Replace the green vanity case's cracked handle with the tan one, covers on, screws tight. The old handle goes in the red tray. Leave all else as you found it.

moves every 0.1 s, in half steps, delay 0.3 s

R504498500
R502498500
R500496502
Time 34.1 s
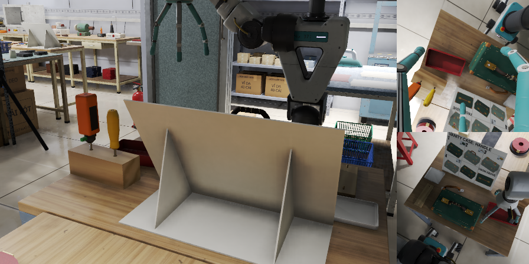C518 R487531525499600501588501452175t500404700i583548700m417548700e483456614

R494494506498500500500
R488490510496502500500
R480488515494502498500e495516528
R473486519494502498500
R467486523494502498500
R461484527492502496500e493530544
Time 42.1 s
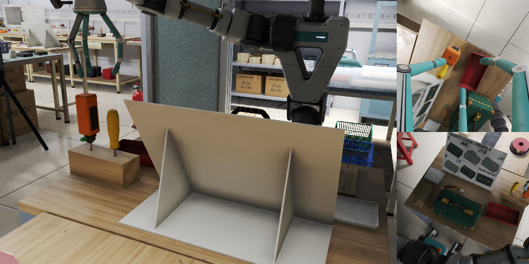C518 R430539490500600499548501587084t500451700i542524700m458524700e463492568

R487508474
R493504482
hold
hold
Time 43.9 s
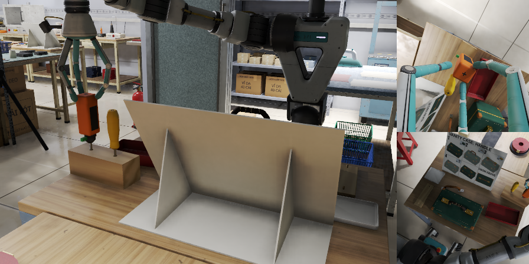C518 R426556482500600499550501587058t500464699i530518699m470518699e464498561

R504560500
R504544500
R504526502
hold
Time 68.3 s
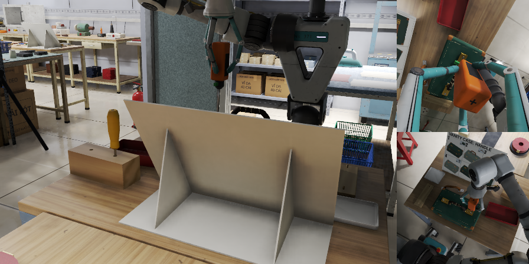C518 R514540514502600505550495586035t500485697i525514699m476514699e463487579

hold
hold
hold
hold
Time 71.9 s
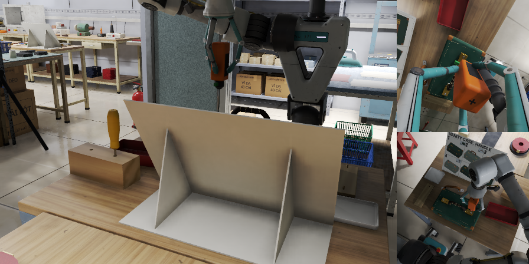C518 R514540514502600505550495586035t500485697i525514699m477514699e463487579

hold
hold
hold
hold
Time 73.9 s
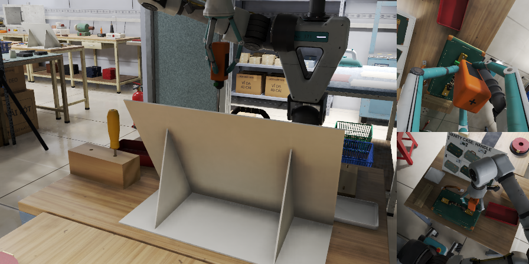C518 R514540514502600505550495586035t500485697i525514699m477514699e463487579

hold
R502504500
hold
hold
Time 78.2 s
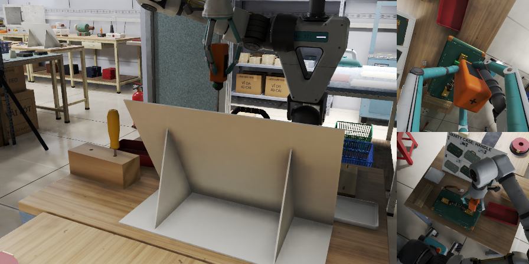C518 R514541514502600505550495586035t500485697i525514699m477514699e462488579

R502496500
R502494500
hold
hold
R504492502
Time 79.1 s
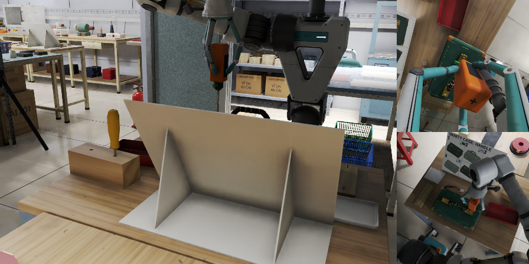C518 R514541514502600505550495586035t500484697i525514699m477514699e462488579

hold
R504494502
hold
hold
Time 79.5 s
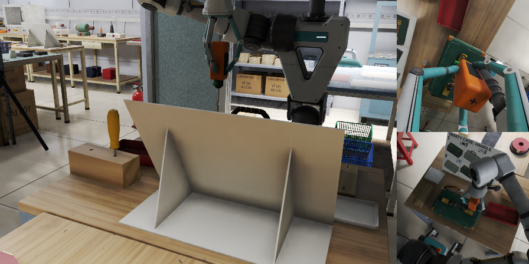C518 R514539514502600505550495586035t500484697i525514699m477514699e463487579

R504496502
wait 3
R504498502
hold
R504500502
R504500502
R504500502
R504500500
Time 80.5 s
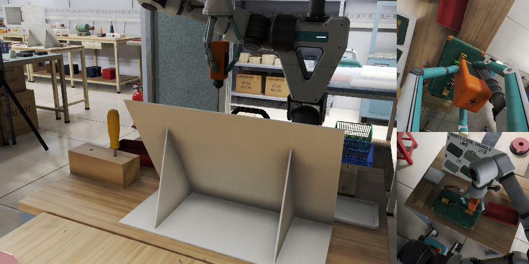C518 R514540515502600505550495586035t500484697i525514699m477514699e463487579

R504500500
R504502500
R502500500
hold
hold
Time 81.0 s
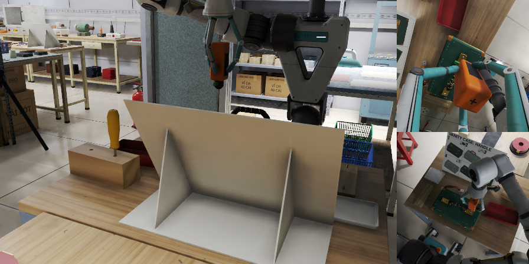C518 R514540515502600505550495586035t500485697i525514699m477514699e462488579

R502498502
R504498502
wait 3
R502496500
R502494500
hold
R504494500
hold
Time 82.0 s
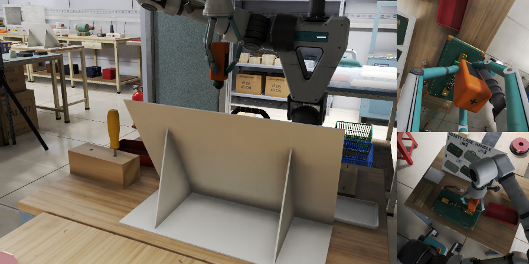C518 R514540515502600505550495586035t500485697i525514699m477514699e462488579

R506494500
hold
hold
hold
hold
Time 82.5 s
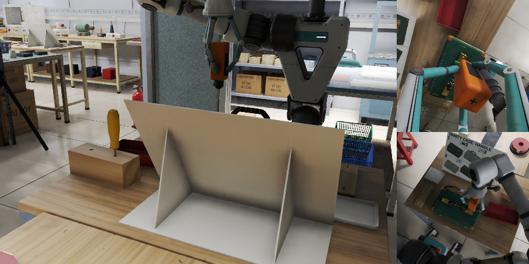C518 R514540515502600505550495586035t500484697i525514699m477514699e463488579

R504496502
hold
R504498502
R504500502
hold
R504500502
hold
R504500500
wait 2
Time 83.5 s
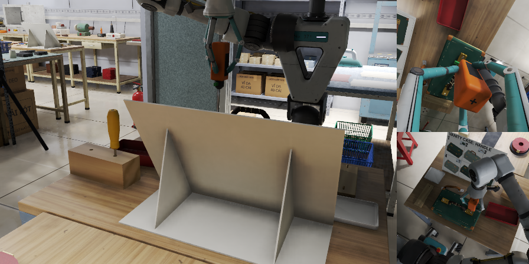C518 R514540515502600505550495586035t500485697i525514699m477514699e462488579

hold
R502498502
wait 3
R504498500
hold
R504496500
hold
R504494502
R504492500
hold
hold
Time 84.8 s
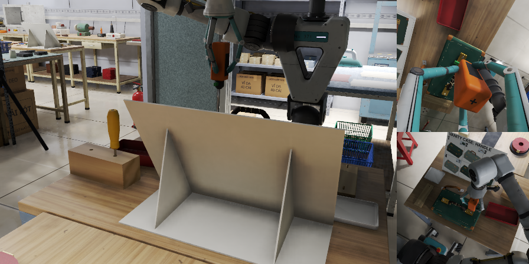C518 R514540515502600505550495586035t500485697i525514699m477514699e463488579

R502494498
R502496498
hold
hold
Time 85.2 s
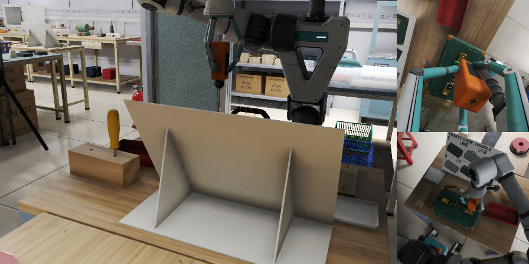C518 R514540514502600505550495586035t500484697i525514699m477514699e463487579

R504496500
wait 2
R504498502
R504500502
hold
R504500502
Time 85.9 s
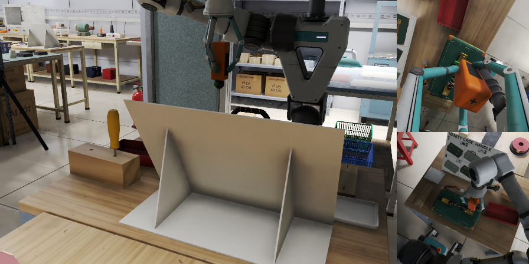C518 R514540514502600505550495586035t500484697i525514699m477514699e463487578

R504500500
R504500500
R502500500
R504500502
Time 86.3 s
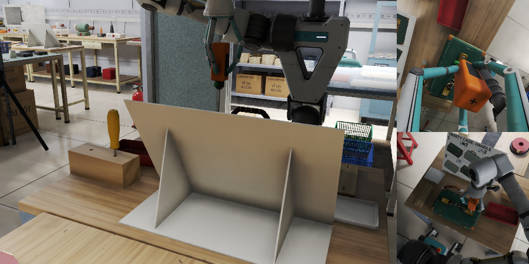C518 R514540514502600505550495586035t500485697i525514699m477514699e463488579

R504500502
R504500502
R504502500
R502500500
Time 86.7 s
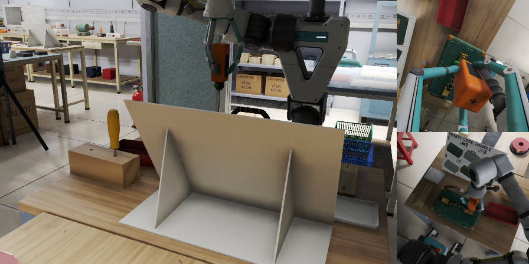C518 R514541514502600505550495586035t500485697i525514699m477514699e462488579

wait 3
R504496502
R504492502
R504490500
R504486500
hold
R502490500
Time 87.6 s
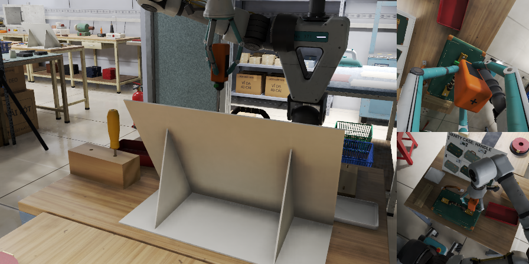C518 R514541514502600505550495586035t500485697i525514699m477514699e462488579

hold
hold
hold
hold
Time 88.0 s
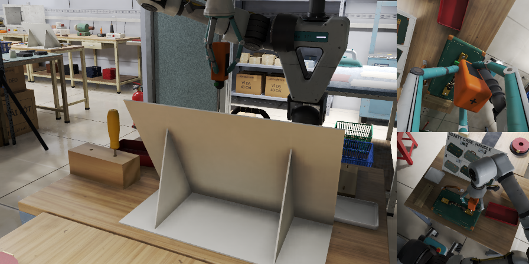C518 R514540514502600505550495586035t500485697i525514699m477514699e463488578

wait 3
R502498500
R502500500
hold
R504500502
R504500502
R504500502
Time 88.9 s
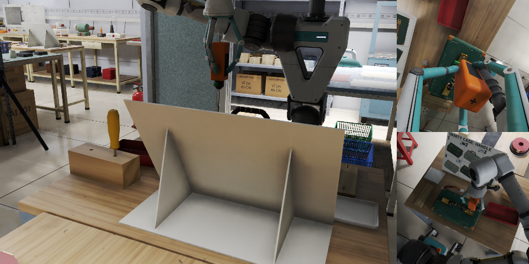C518 R514540514502600505550495586035t500485697i525514699m477514699e463488578

R504500500
R504500500
R504500500
R504502502
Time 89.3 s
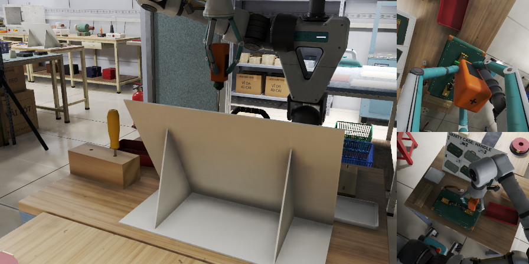C518 R514541514502600505550495586035t500485697i525514699m477514699e462488578

hold
R502498502
R502494500
hold
hold
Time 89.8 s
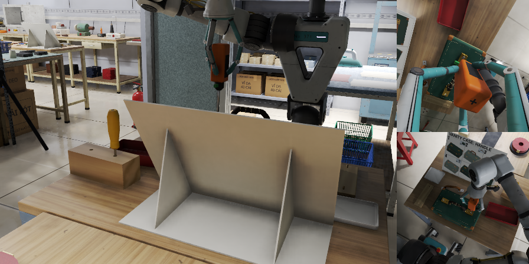C518 R514541514502600505550495586035t500485697i525514699m477514699e462488578

R504492502
R504488502
R502486502
R502484500
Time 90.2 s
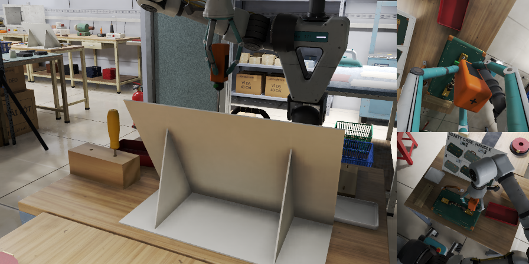C518 R514541514502600505550495586035t500485697i525514699m477514699e462488578

hold
hold
hold
hold
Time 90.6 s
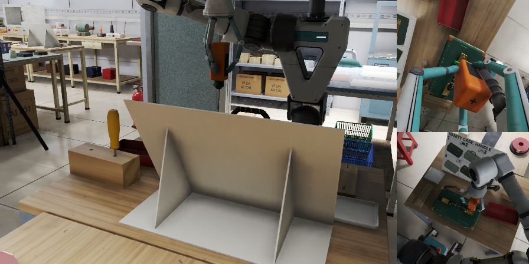C518 R514540514502600505550495586035t500485697i525514699m477514699e462488578

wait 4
R502498502
hold
R502500502
hold
R504500500
R504500500
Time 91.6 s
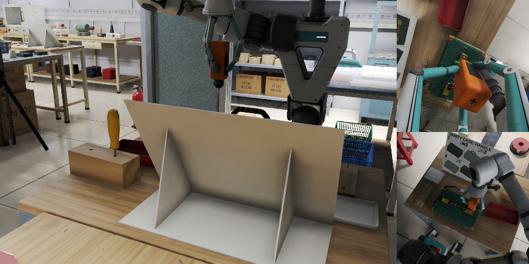C518 R514539514502600505550495586035t500485697i525514699m477514699e463488578

R504502500
hold
R502500502
R502500502
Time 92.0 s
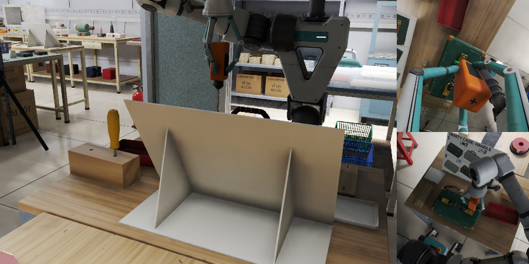C518 R514540514502600505550495586035t500485697i525514699m477514699e462488578

R502500502
R504500502
R504500502
R504500502
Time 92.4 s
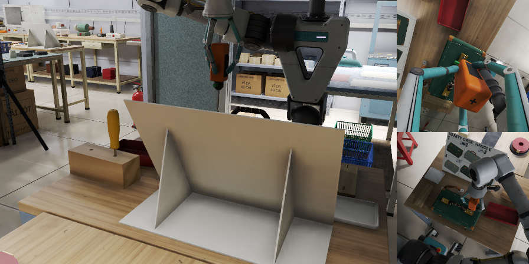C518 R514541514502600505550495586035t500485697i525514699m477514699e462488579

hold
hold
R502496500
R502494500
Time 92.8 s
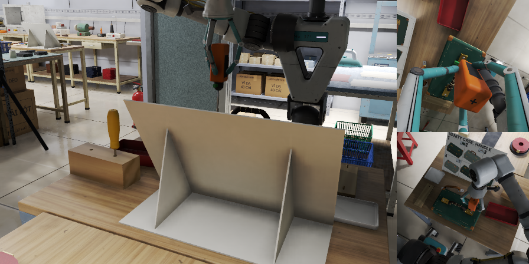C518 R514541514502600505550495586035t500485697i525514699m477514699e462489579

R502490500
R504488500
R504488502
hold
R502494502
hold
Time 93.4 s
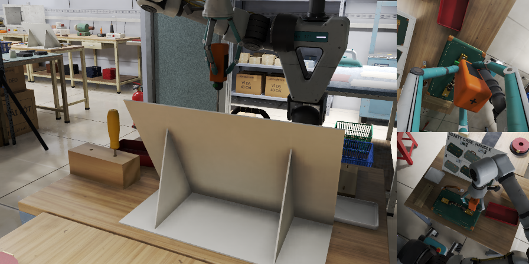C518 R514541514502600505550495586035t500485697i525514699m477514699e462488579

R502494502
hold
hold
hold
R502498502
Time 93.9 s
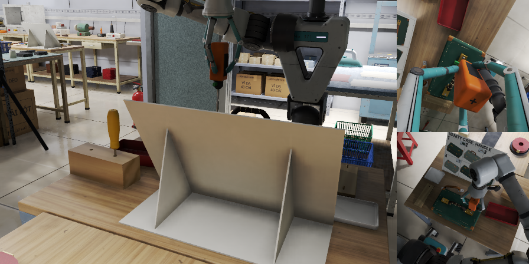C518 R514540514502600505550495586035t500485697i525514699m477514699e462488579

hold
R502500502
R504500500
R504500500
R504500500
R504500502
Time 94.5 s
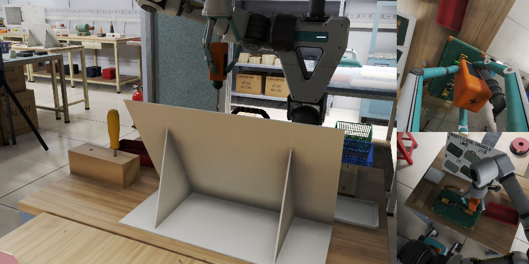C518 R513540514502600505550495586035t500485697i525514699m477514699e462489579

R504500502
R504500502
R502502502
hold
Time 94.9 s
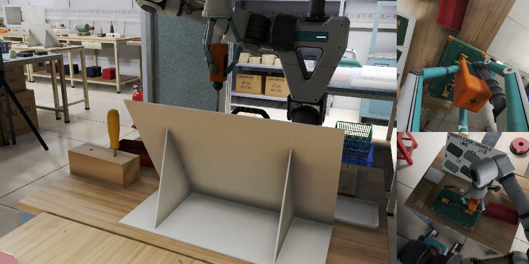C518 R513541514502600505550495586035t500485697i525514699m477514699e462489579

R502500500
R502494500
hold
hold
R504494502
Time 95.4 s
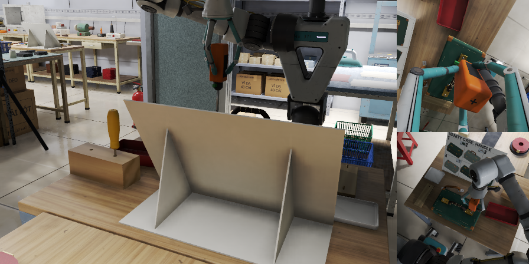C518 R513541514502600505550495586035t500485697i525514699m477514699e462489579

R504492502
R504488500
R504486500
R504486500
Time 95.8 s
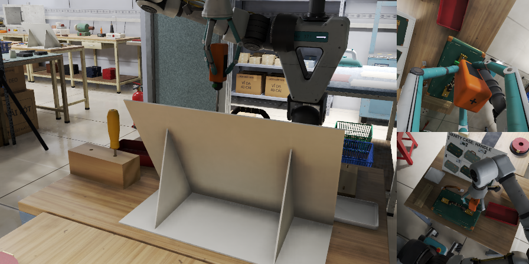C518 R513541514502600505550495586035t500484697i525514699m477514699e462489579

R504488500
R504490502
hold
hold
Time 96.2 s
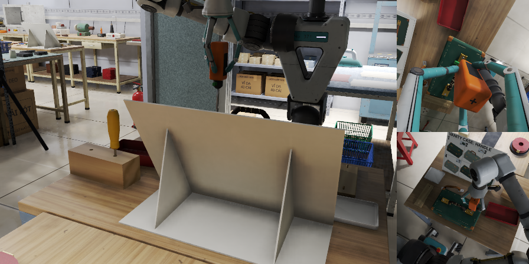C518 R513539514502600505550495586035t500485697i525514699m477514699e462488579

R504496502
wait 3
R504498502
hold
R504500502
hold
R504500502
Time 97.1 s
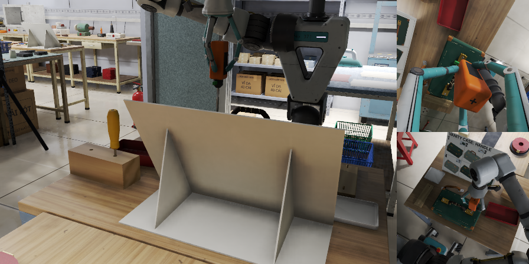C518 R514539515502600505550495586035t500484697i525514699m477514699e462488579

R504500502
R504500502
R504500500
R504500500
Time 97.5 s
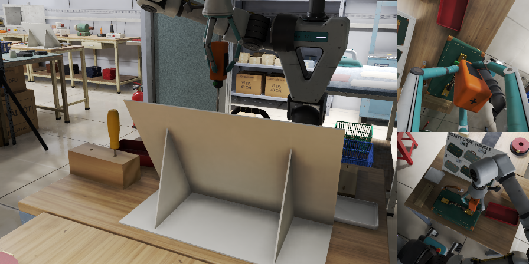C518 R514540515502600505550495586035t500485697i525514699m477514699e462489579

R504500500
R504500502
R504500502
R502500502
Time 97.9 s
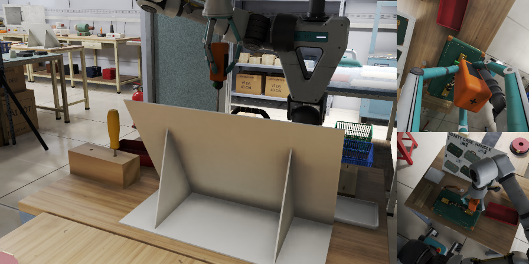C518 R514540515502600505550495586035t500485697i525514699m477514699e462489579

R502500502
hold
hold
R504496500
R504494500
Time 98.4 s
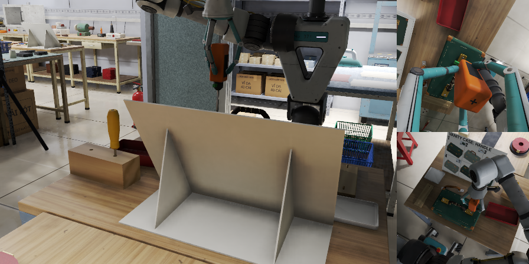C518 R514541515502600505550495586035t500485697i525514699m477514699e462489579

R504490500
R504488500
hold
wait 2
R504494502
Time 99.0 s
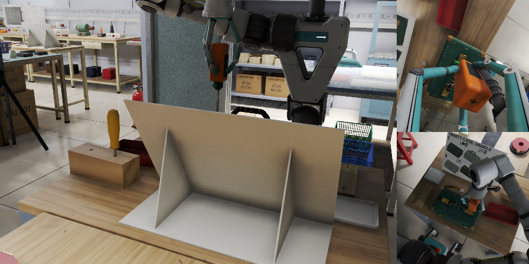C518 R514540515502600505550495586035t500485697i525514699m477514699e462489579

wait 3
R504496500
R504498500
hold
R504500500
R504500502
hold
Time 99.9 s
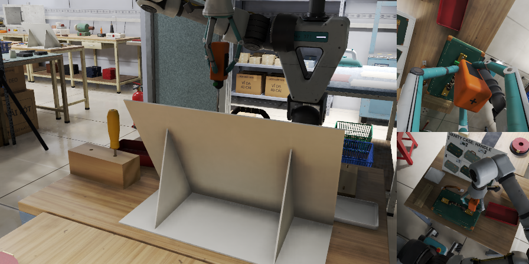C518 R514540515502600505550495586035t500485697i525514699m477514699e462489579

hold
hold
hold
R504498500
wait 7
R502496500
hold
R502494500
R504492502
hold
R506494502
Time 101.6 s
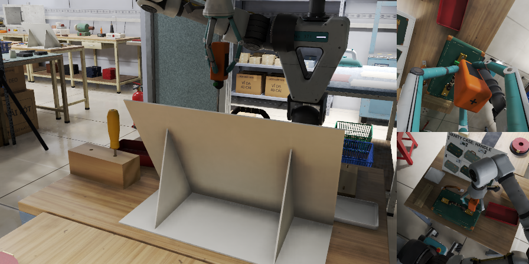C518 R514540515502600505550495586035t500485697i525514699m477514699e462489579

hold
R506496500
hold
hold
hold
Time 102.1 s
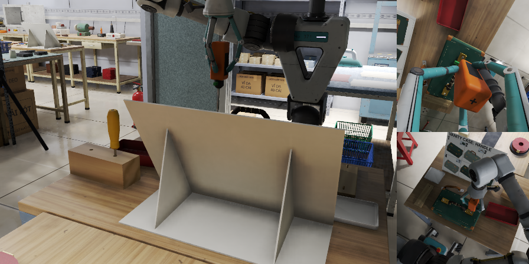C518 R514540515502600505550495586035t500485697i525514699m477514699e462489579

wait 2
R504498502
hold
R504500502
R504500502
R504500500
R504502500
R502500500
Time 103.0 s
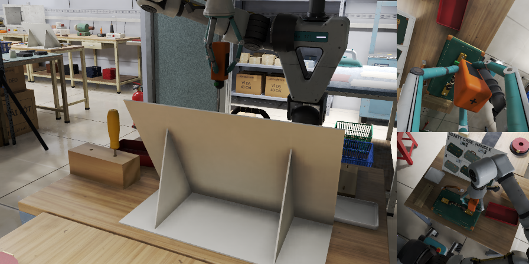C518 R514540515502600505550495586035t500485697i525514699m477514699e462489579

hold
hold
hold
R504498502
hold
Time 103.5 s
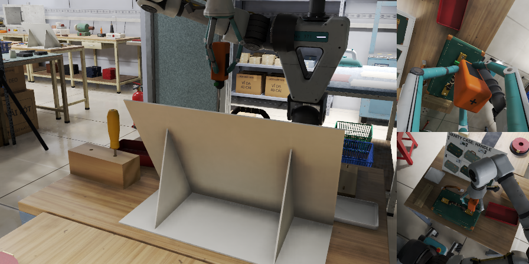C518 R514540515502600505550495586035t500485697i525514699m477514699e462489578

hold
hold
R502496500
R502494500
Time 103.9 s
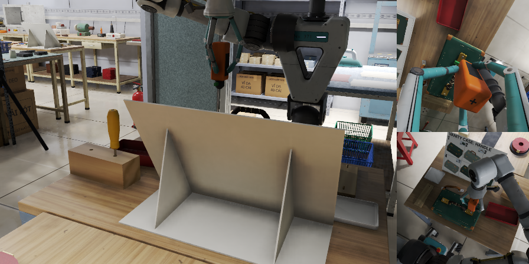C518 R515540515502600505550495586035t500484697i525514699m477514699e462489579

R502492500
R504490500
R504490500
hold
hold
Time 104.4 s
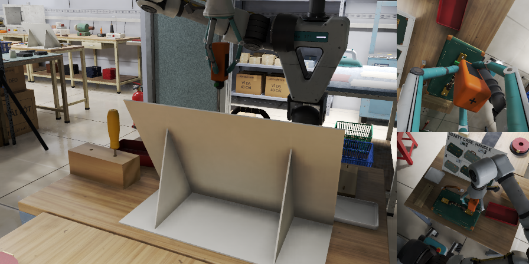C518 R514540515502600505550495586035t500484697i525514699m477514699e462489579

hold
R504496498
hold
hold
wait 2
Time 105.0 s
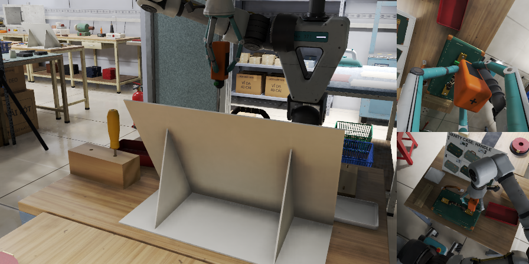C518 R514540515502600505550495586035t500485697i525514699m477514699e462489578

hold
R504498502
hold
R504500502
R504500502
R504500502
R502500502
hold
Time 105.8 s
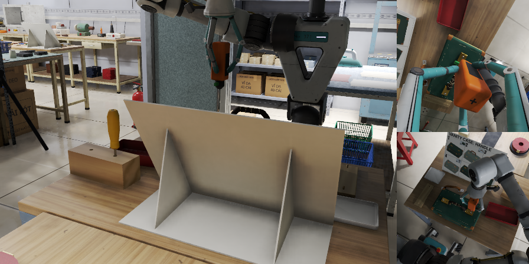C518 R515540515502600505550495586035t500485697i525514699m477514699e462489578

hold
hold
hold
R504498500
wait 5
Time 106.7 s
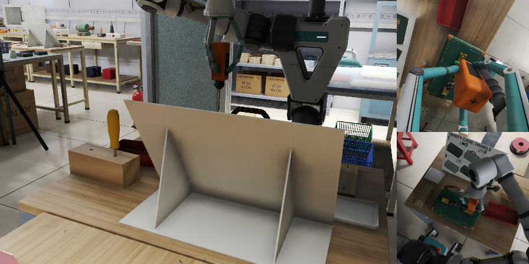C518 R515540515502600505550495586035t500485697i525514699m477514699e462489578

R502496502
R502494502
R502492500
R504492500
R506494498
R506494498
hold
R504496498
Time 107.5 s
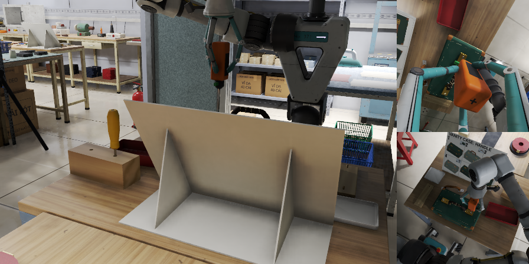C518 R514540515502600505550495586035t500485697i525514699m477514699e462489578

hold
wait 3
R504498502
hold
R504500502
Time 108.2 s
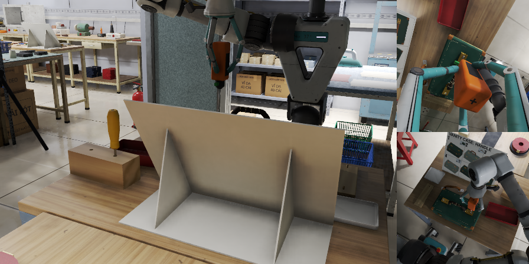C518 R515540514502600505550495586035t500485697i525514699m477514699e462489578

R502500500
R502500500
R504500500
R504500502
R504500502
